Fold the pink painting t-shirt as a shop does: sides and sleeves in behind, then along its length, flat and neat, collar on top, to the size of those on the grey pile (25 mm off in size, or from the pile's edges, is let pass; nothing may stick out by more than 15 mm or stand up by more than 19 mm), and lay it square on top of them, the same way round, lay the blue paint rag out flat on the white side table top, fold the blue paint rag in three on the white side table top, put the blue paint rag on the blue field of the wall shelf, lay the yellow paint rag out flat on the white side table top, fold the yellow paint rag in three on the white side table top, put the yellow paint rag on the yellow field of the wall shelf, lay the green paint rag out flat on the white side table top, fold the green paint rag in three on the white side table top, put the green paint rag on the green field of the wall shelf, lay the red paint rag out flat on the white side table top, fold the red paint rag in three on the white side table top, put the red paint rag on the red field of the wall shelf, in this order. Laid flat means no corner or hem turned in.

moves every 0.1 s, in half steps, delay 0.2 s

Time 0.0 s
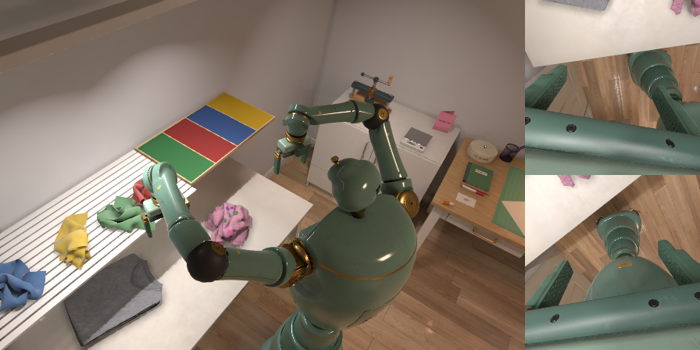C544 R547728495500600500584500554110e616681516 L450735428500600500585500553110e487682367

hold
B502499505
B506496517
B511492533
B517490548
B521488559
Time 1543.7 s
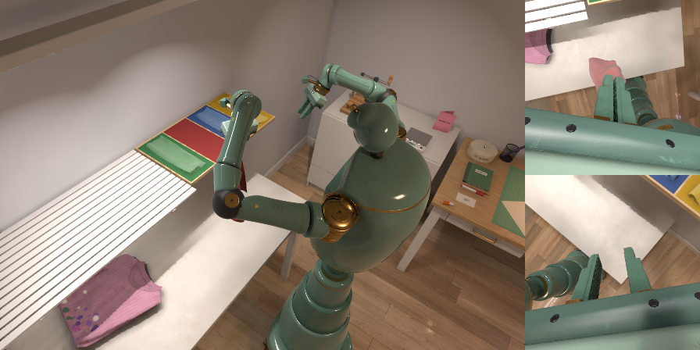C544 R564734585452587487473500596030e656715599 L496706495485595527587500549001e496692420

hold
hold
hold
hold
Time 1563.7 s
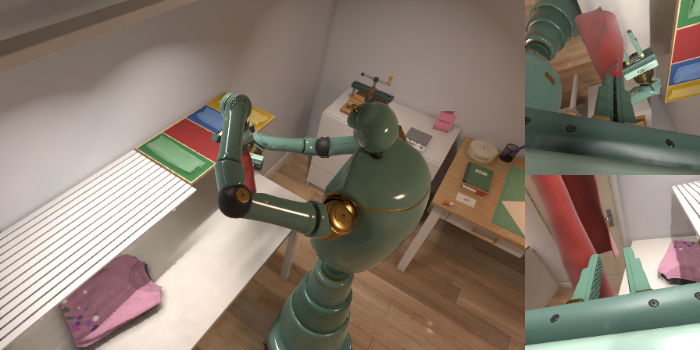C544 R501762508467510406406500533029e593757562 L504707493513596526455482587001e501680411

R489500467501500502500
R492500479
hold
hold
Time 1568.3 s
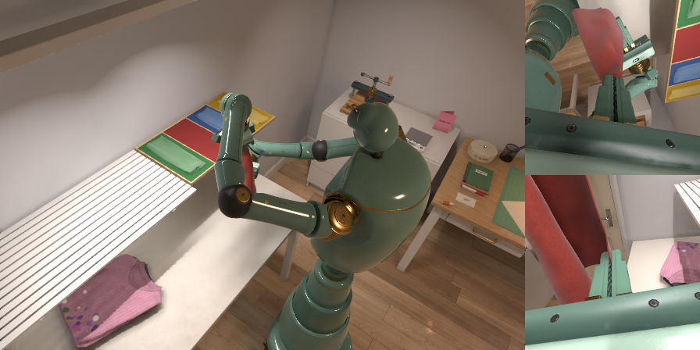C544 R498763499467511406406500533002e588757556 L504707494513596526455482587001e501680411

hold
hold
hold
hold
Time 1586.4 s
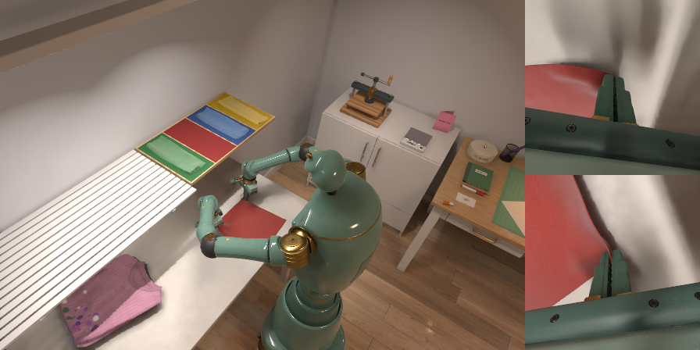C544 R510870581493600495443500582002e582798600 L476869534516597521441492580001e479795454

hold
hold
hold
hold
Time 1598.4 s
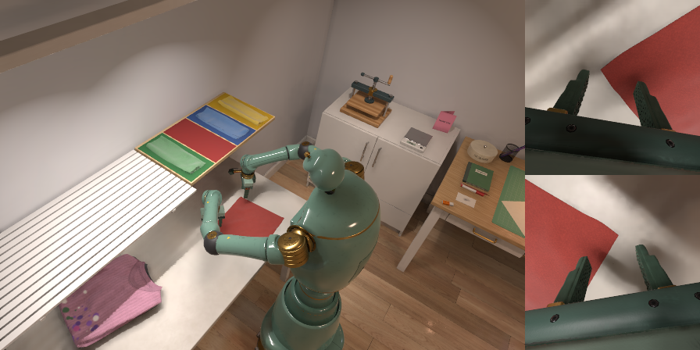C544 R508871589494600496479502598057e582797601 L472872534501600505598498520058e482801461

R494528494 L498522501
hold
R500502500 L502500499
hold
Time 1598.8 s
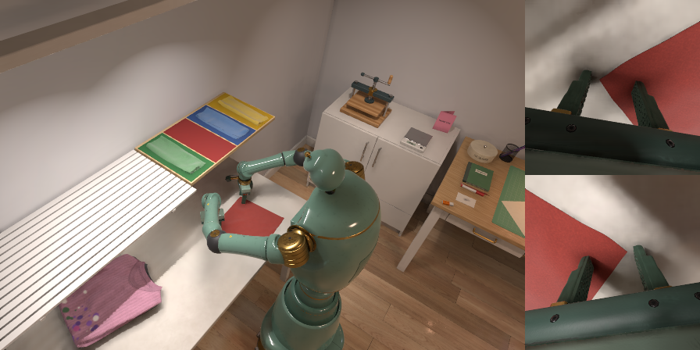C544 R506879587496600496477502597053e577802595 L472878534502600504597498522053e485803464

hold
hold
R501502494500500500494 L504504502500500500494
R503504489500498500487 L505506504502500499487
R502504487 L508506505
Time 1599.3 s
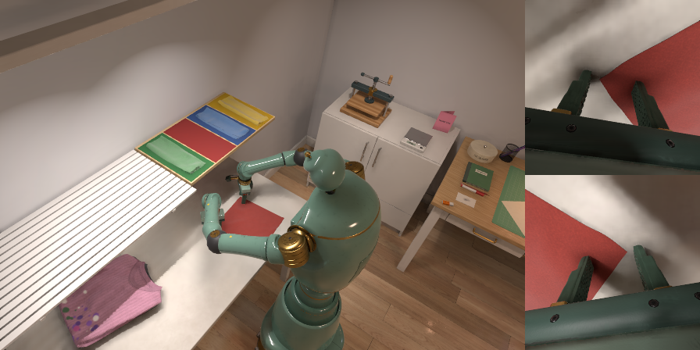C544 R506879587496600497477502597053e577803595 L472878534502600504597498523053e485803464

R502504492500500500493 L507506503501500502493
R502504492 L509508504
R503504493500500500494e500496504 L508508502500500500494
R502504492 L511508503
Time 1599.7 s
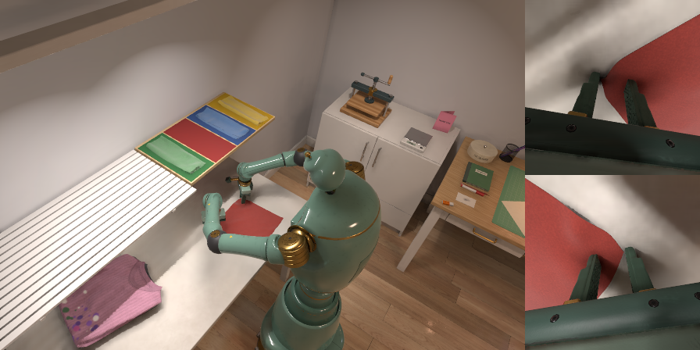C544 R507879585496600496476502597033e577803594 L473878535501600505597498522032e485804464

R503504493500500500494 L508508502500500500494
R505502492 L508508502
R503504493500500500493 L507508500498500501494
R503504493 L509508499
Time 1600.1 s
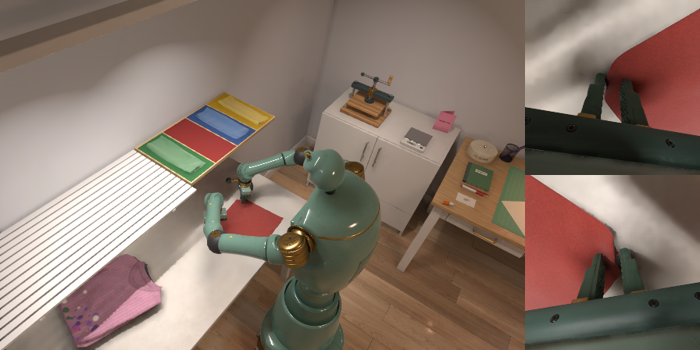C544 R507879584495600496476502597020e577802595 L475878536502600505597497522020e485804465

R503504493500500500495 L509508499500500500494
R502504492 L510508501
R503504493500500500495 L507508500500500500495
L504506500
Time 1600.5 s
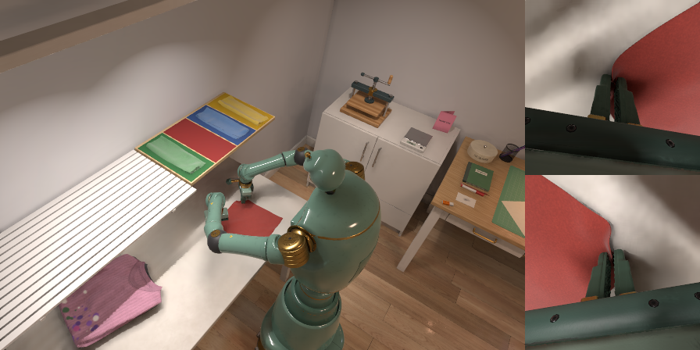C544 R507879582495600496476502597007e578802595 L476878536502600504597497522007e485804465

R502500499 L502504499
R502490499 L501494497
R503482501 L502484496
R503484501 L501484497
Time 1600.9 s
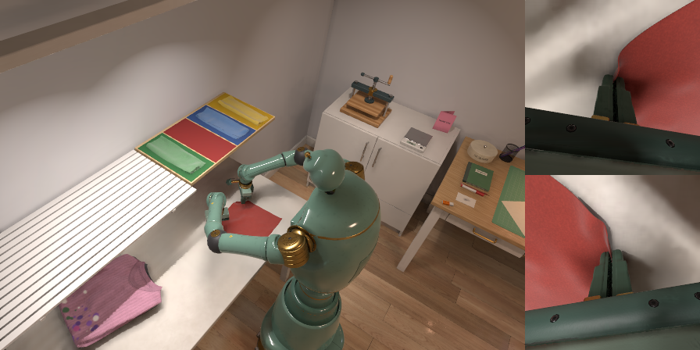C544 R507878581496600496476502597003e578802596 L477877536502600504597497522002e485804465

hold
hold
hold
R505492497500486500500 L506492499500514500500
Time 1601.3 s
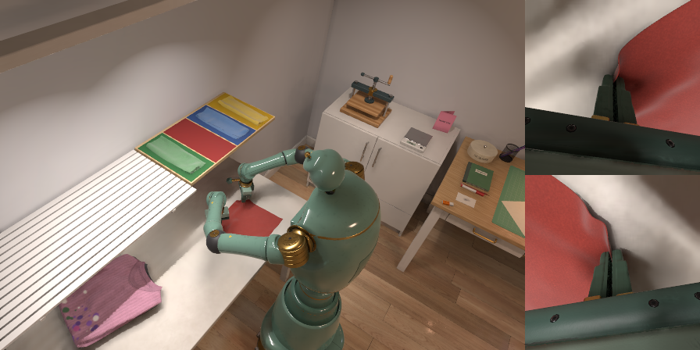C544 R508876582495600496476502597003e578801596 L477876536502600504597497522002e484803464

R510484494500474500500 L510484496500526500500
R512482493500468500500 L510480494500532500500
R514484492500468500500 L512482493500532500500
R515484490500468500500 L514484492500532500500
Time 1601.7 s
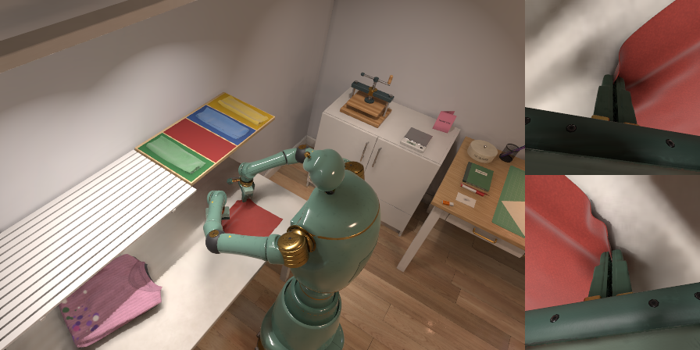C544 R509874581496600496461502592003e579800598 L479873535502600504600497507002e483802463

R517484489500468500500 L515484490500532500500
R520484490499468498500 L516486488500532500500
R520486487499468498500 L518488487498532501500
R520490487500468500500 L519490488497532499500
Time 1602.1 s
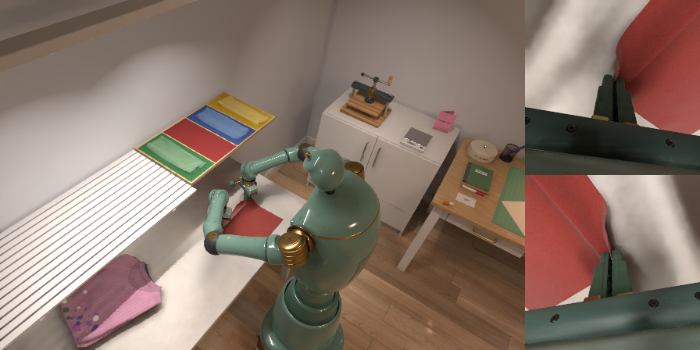C544 R512871579497600495442502582003e581799599 L481870534503600504599498485002e482801461

R521492489500468500500 L519492488499532498500
R523494488500468500500 L519494488500532500500
R524496485500468500500 L520496487500532500500
R525498487500468500500 L520498487500532500500
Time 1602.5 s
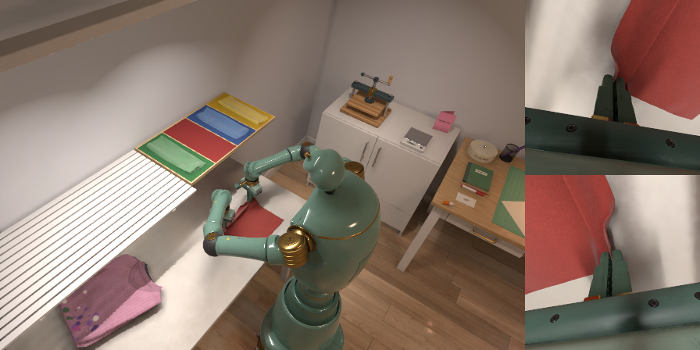C544 R517868576498600494422502563003e585798602 L485868531504600503591498459002e482801458

R523500488500468500500 L519502488500532500500
R523504488502468499500 L519504488500532500500
R523508488501468497500 L519506488500532500500
R522508486499468498500 L516508488498532501500
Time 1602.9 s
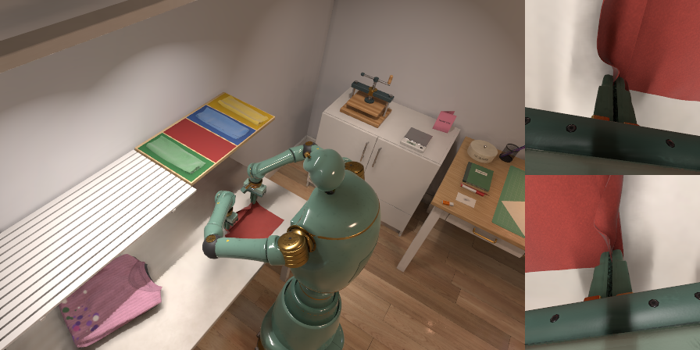C544 R521868573499600494411502545003e587799603 L489868529504600502580498441002e481801457

R520508487500468500500 L516510488498532501500
R519510488500468500500 L517512489500532500500
R517514489500468500500 L517514489499532498500
R517516489500468500500 L515514490499532498500
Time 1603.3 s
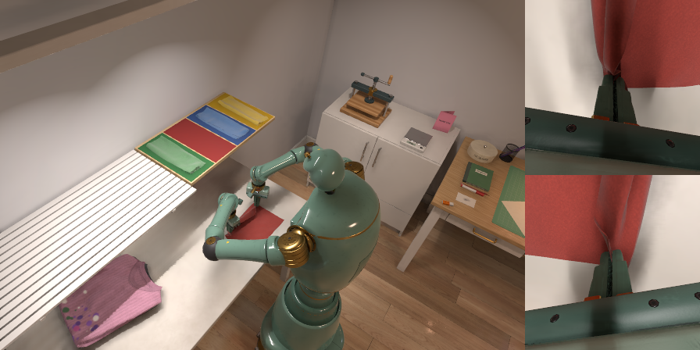C544 R526870571501600494402502522003e589800603 L493870527504600501564498423002e482803456

R516516492500470500500 L514514492500532500500
R513516494500468500500 L511516491501532502500
R511516495500470500500 L509514492500528500500
R507510496502482499500 L507508496500518500500
